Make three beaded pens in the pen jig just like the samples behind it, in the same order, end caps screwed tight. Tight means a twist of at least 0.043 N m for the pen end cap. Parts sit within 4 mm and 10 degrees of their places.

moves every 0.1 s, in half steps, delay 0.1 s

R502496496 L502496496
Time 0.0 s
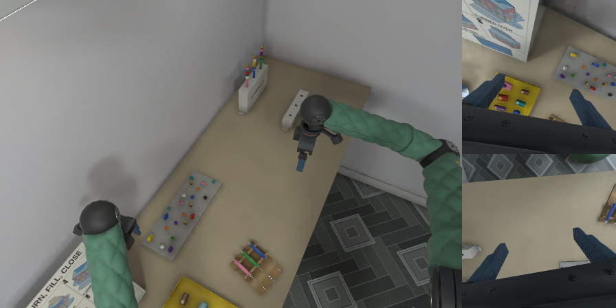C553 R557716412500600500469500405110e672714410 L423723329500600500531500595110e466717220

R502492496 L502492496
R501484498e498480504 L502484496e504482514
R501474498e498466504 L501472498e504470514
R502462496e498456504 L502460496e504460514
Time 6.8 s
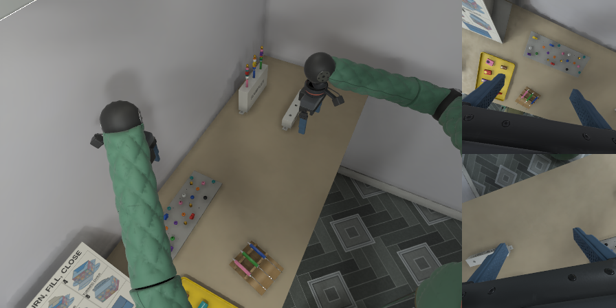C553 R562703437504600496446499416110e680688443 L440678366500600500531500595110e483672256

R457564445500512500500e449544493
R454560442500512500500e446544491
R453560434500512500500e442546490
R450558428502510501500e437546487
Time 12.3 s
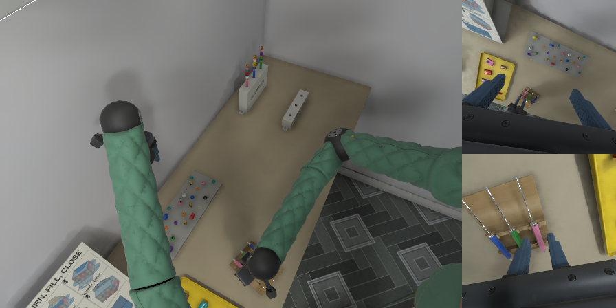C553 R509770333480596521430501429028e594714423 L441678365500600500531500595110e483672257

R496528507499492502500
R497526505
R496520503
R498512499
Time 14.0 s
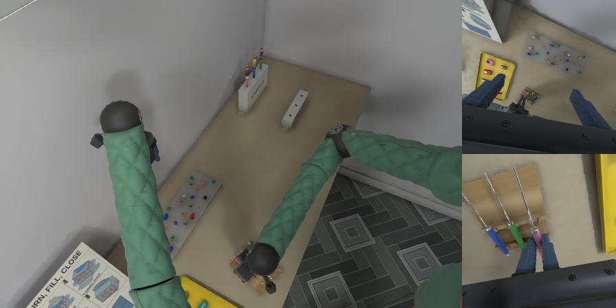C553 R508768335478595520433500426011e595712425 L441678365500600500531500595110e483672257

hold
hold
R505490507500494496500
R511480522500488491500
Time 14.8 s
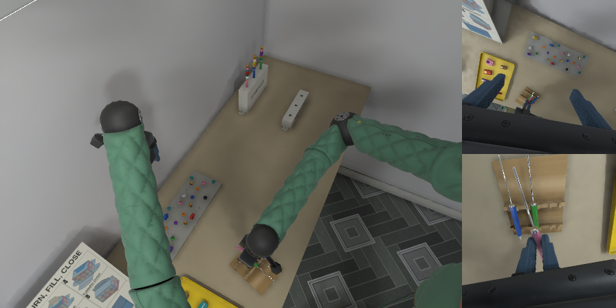C553 R512761345485597517447506416011e598704432 L441678366500600500531500595110e483672257

R527462569500468479500
R527468569500468479500
R529474572500468479500
R529480574500470479500
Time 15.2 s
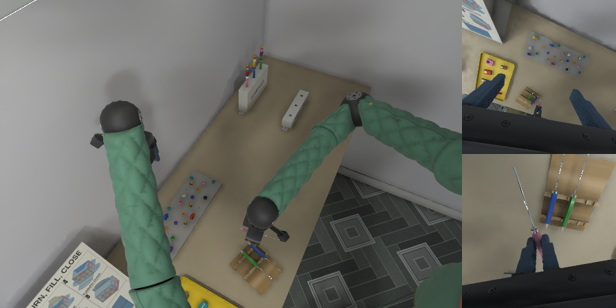C553 R517753360496599514470512405011e606691442 L440678365500600500531500595110e483672256

R529488577502470479500
R531492578502468479500e530456525
R532494576500468479500
R531494578500470479500
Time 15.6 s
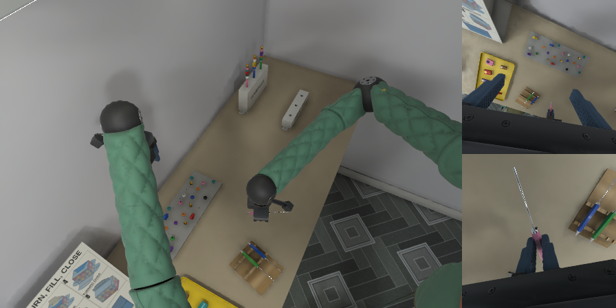C553 R524752378508599515496515401011e614680449 L441678366500600500531500595110e483672256

R530496580501470480500
R528496579501470480500
R530494580501468480500
R532494580501468480500
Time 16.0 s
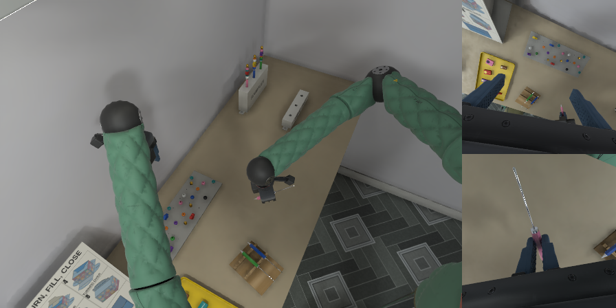C553 R530751396519597518521514403011e623673453 L441678366500600500531500595110e483672256

R531494582501468480500
R528496579500470479500e514476508
R528496579500470479500
R528494579501468480500
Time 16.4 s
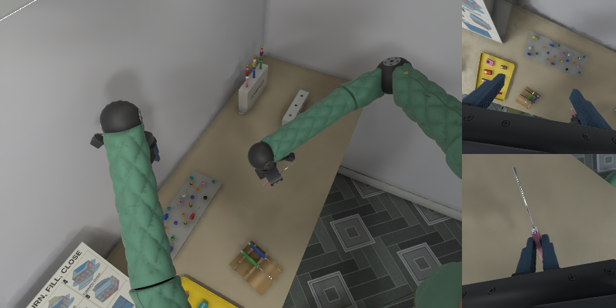C553 R537751414529593523546508412011e630666455 L441678366500600500531500595110e483672256

R530494580501468480500
R528494579502468483500
R525496572510470490500
R521496570519470494500
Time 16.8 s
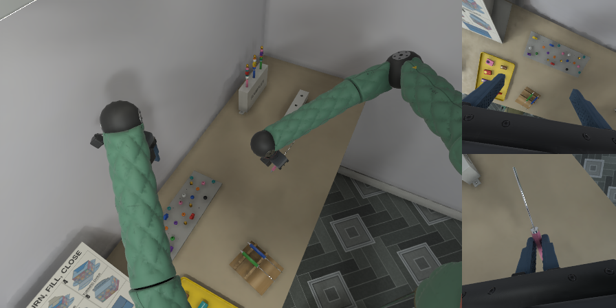C553 R543751433534588532567502426011e636662457 L441678366500600500531500595110e483672256

R521496568520468497500
R519496567522468498500
R519496567522468498500
R517496566522468498500
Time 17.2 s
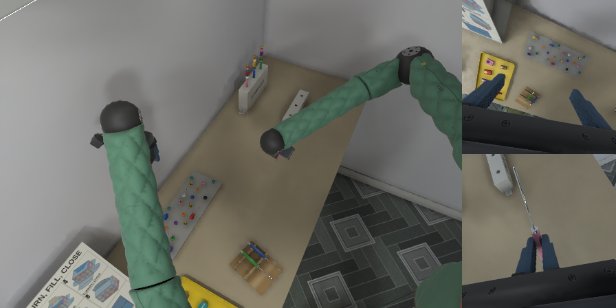C553 R547751448526581553583509445011e643658458 L441678365500600500531500595110e483672256

R517496566520470497500
R516498568520468497500e520486501
R515498565521468500500
R515494565521468500500
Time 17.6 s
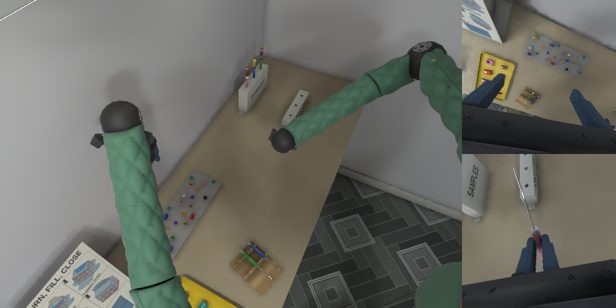C553 R550751463513572569594514468011e650654458 L441678366500600500531500595110e483672256

R516494563522468498500
R517494561522468498500
R517494561520468497500
R515496562520468497500
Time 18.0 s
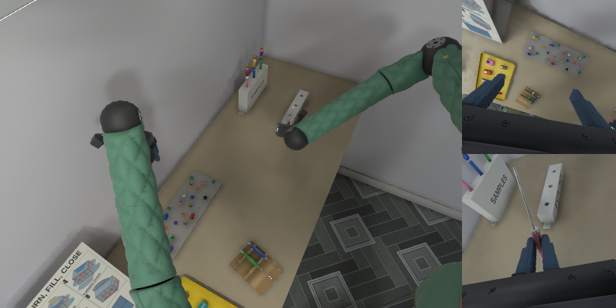C553 R554751478496560580599515493011e659650458 L441678366500600500531500595110e483672256

R515496562519468499500
R513496561519468499500
R516494563522468498500
R517496561521468500500
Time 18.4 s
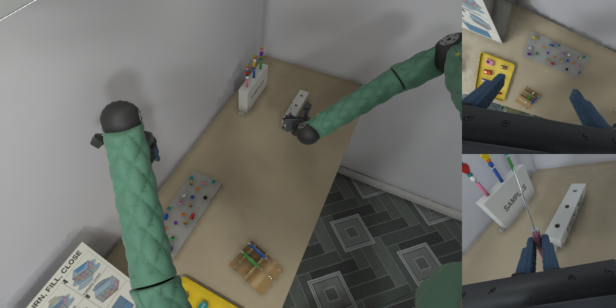C553 R556751492478548585597512519011e668647457 L441678366500600500531500595110e483672256

R518496564519468499500
R518496564520468497500
R517498561519470499500
R517502554519470499500
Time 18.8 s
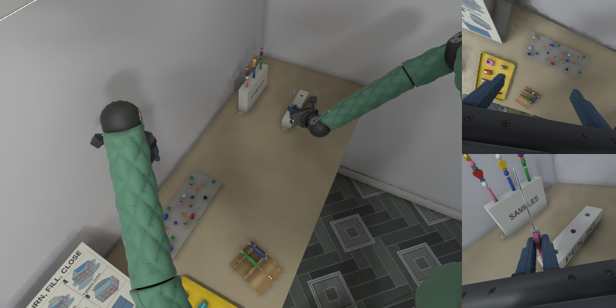C553 R560751507458536584590505543011e675643455 L441678365500600500531500595110e483672256

R511506535514478499500
R505506516507486499500
hold
hold
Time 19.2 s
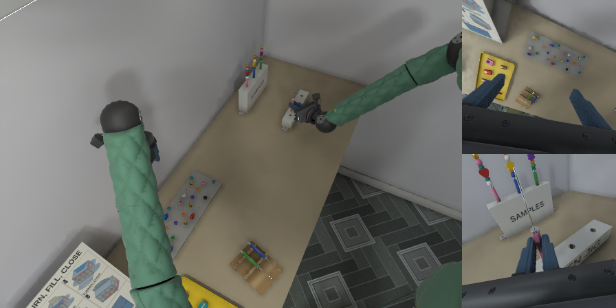C553 R562753514447530579583500556011e676643455 L440678366500600500531500595110e483672256

hold
hold
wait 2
R501508498
R499520497502502501500
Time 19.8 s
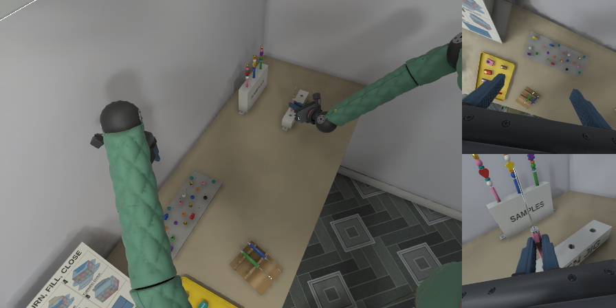C553 R562753514447530579583500556011e677643455 L441678366500600500531500595110e483672256

R498526495
R498528495
R501530498
R501530498
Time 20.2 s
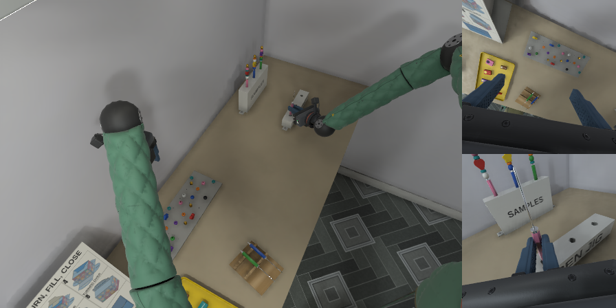C553 R561759513447529580583500555011e673646456 L440678366500600500531500595110e483672256

R501528498
R503522499
R503510499
hold
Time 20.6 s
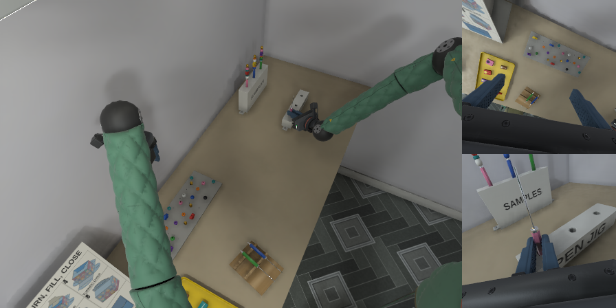C553 R561766514447529580583500555011e669650456 L441678365500600500531500595110e483672256

hold
hold
R501500498498500499517
hold
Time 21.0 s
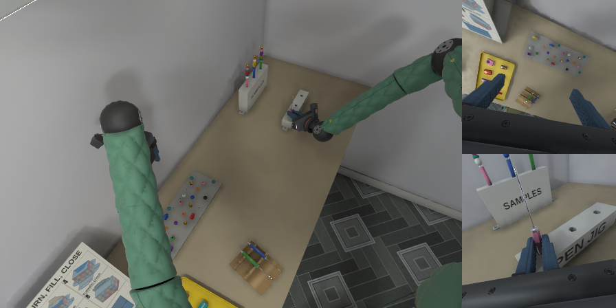C553 R561766514447529580583500555011e669651456 L441678365500600500531500595110e483672256

hold
hold
hold
hold
hold
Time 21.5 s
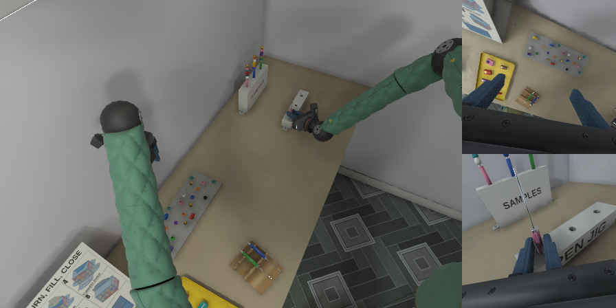C553 R561766514447529580583500555027e669651456 L441678366500600500531500595110e483672256

hold
R508490489
R515484476
R523478460500502500500
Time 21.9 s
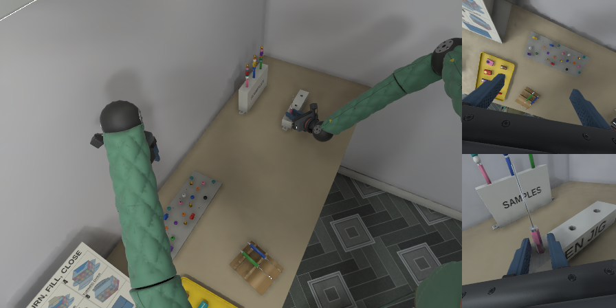C553 R562766513447529580583500555028e670650456 L440678366500600500531500595110e483672256

R529472445497506501500
R528470435492514502500
R517472430485524503500
R506478433481530501500
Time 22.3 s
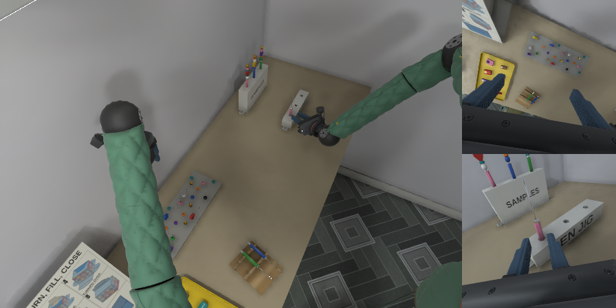C553 R567761502451532582586503550028e675645455 L441678365500600500531500595110e483672256

R501482435481532501500
R498486436480532503500
R496486435480534503500
R496488435480532503500e462518507
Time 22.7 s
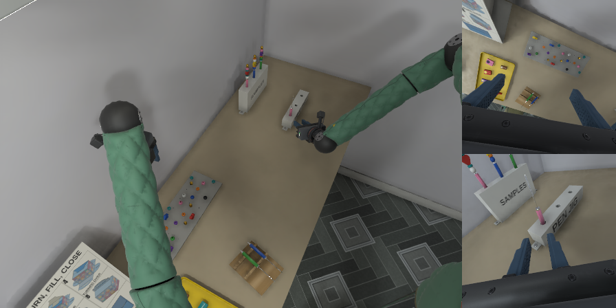C553 R568758488470543585595510528028e674645455 L440678365500600500531500595110e483672256

R493488433480532503500
R488490433480534503500
R487496432480534503500
R487498432480534503500
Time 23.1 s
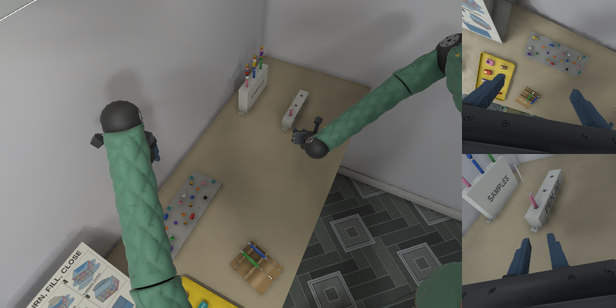C553 R566756474490555583599515503028e668648457 L441678366500600500531500595110e483672256

R486500433480532503500
R485500431478532502500
R485498431480532503500
R486498429480532503500
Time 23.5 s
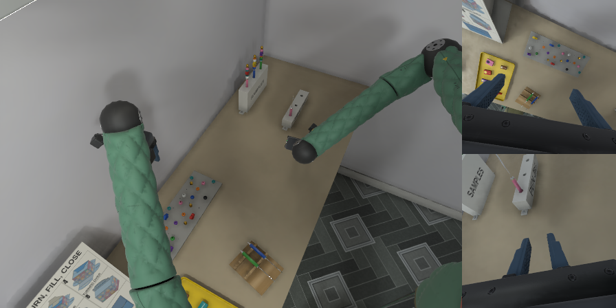C553 R563756460508567573596515476028e660652457 L440678366500600500531500595110e483672256

R487500432480532503500e445522500
R484500428478534502500
R484500428480532503500
R484500428480532503500
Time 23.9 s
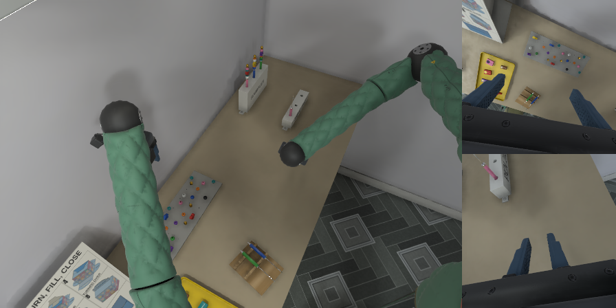C553 R559757444522578558586512451028e650656458 L441678365500600500531500595110e483672256

R482500427480532503500
R481500429480532503500
R484500428480532503500
R483500430486532509500e462518495
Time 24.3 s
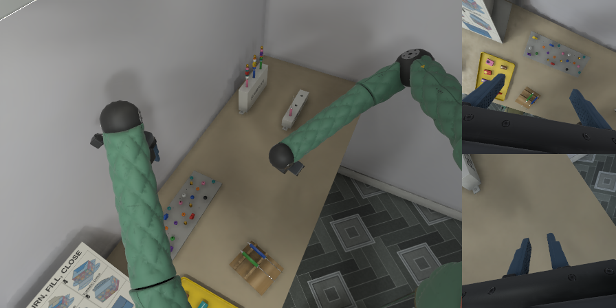C553 R555757429532586540572505431028e643661457 L440678366500600500531500595110e483672256

R478502434494532515500
R477502433497532519500
R477502433499532520500
R477502436500532521500
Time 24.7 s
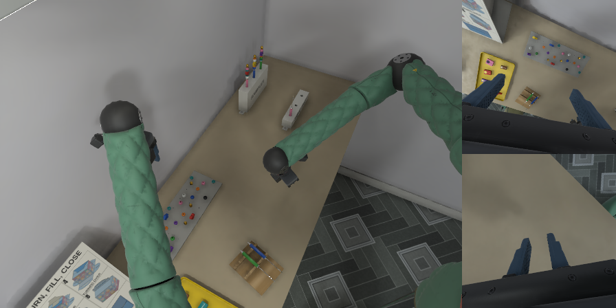C553 R550758414531591526552506415028e638664456 L440678365500600500531500595110e483672256

R477502436500530521500
R479502437500532521500
R479502437500532521500
R477502433500532521500
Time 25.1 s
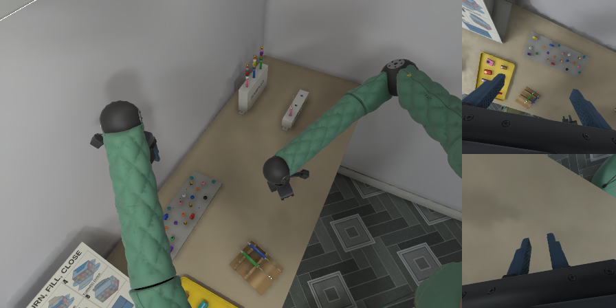C553 R545760401523595520529513405028e634669455 L440678365500600500531500595110e483672256

R477504436500530521500e472528489
R477504436500530521500e470528488
R476502435500532521500e470530488
R476502435499532520500
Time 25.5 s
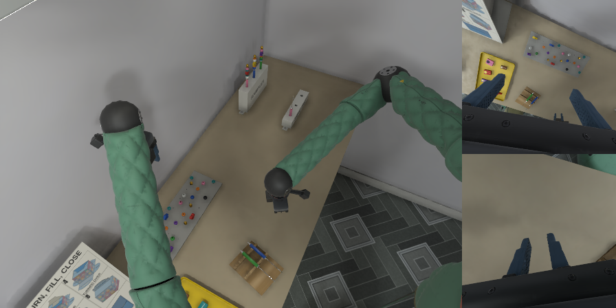C553 R540761387512598516503516401028e630674453 L440678365500600500531500595110e483672256

R475502437499532520500
R477502438500532521500
R477500438500530521500
R479500437500530521500
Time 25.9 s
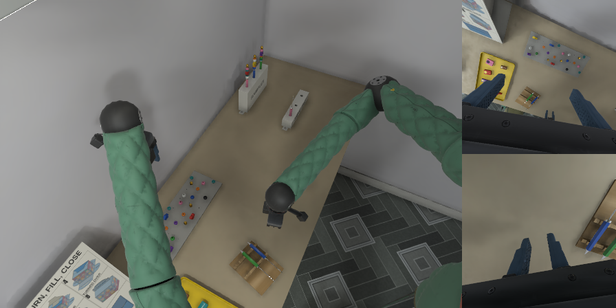C553 R534762373500599514476514404028e624682450 L440678365500600500531500595110e483672256

R479500437500532521500
R477504433500532521500e460544472
R473506431500530521500
R473510436500530521500
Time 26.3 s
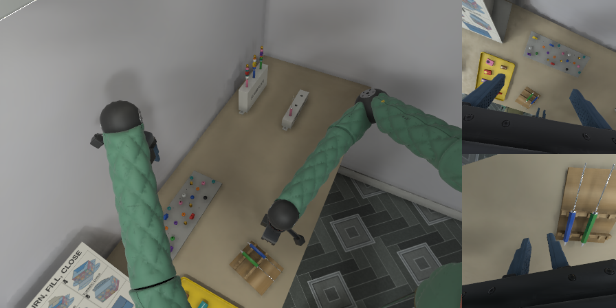C553 R529763360489598516453509412028e617691445 L441678365500600500531500595110e483672256

R478512452501530519500
R484514466501524514500
R490520481500512509500
R494516490500506504500
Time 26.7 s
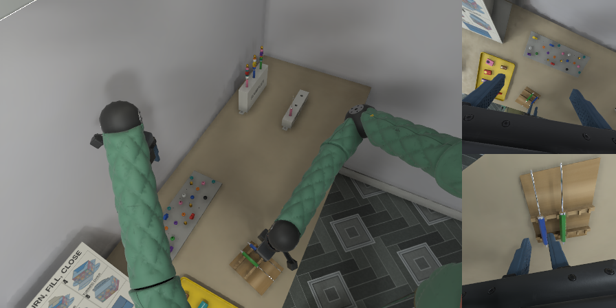C553 R524766349480596520434502425028e611702438 L440678365500600500531500595110e483672257

R500506496
hold
hold
hold
R498506499
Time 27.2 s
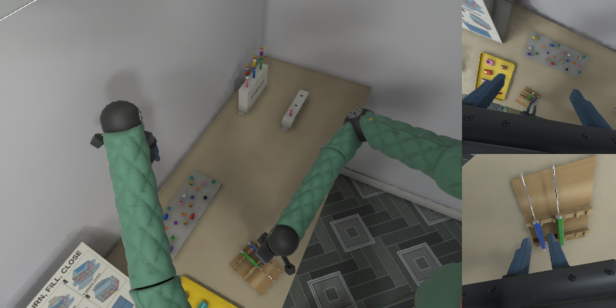C553 R523768348479596520432500427028e611704436 L441678366500600500531500595110e483672257

R497516501
R496526503500498500500
R494530503
R494526503e495502497
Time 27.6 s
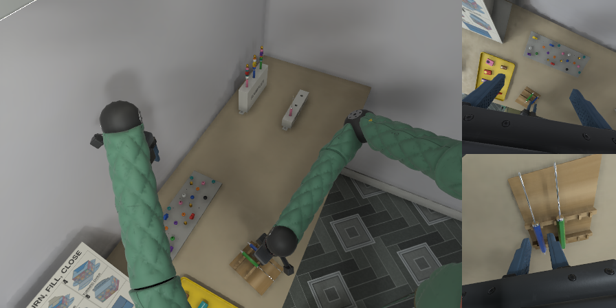C553 R522772349479596520433500426028e611705436 L440678365500600500531500595110e483672257

R496518503
R497508501
hold
hold
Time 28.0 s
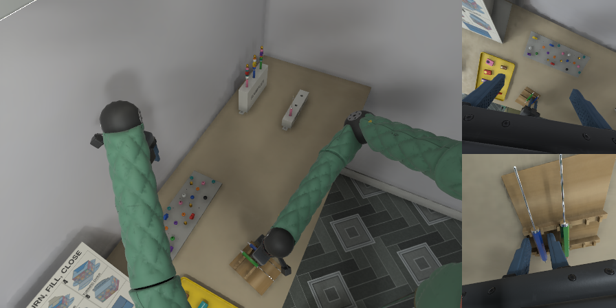C553 R521777350479596520433500426028e611706435 L440678366500600500531500595110e483672256

R501496498502500501480
hold
R502498496
hold
hold
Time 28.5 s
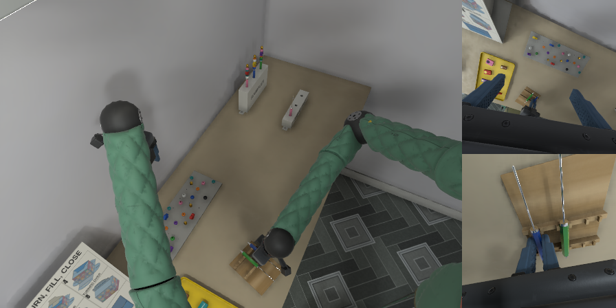C553 R521777350478595520433501426011e611706435 L441678365500600500531500595110e483672256

hold
R501486498
R501466498
R501452498
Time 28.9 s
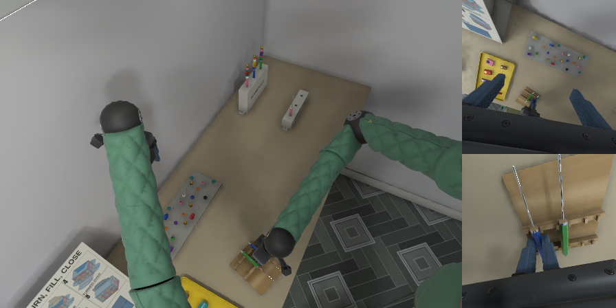C553 R521775350478596520433501426011e611706435 L440678366500600500531500595110e483672257

R502454496
R502466496
hold
R501494498
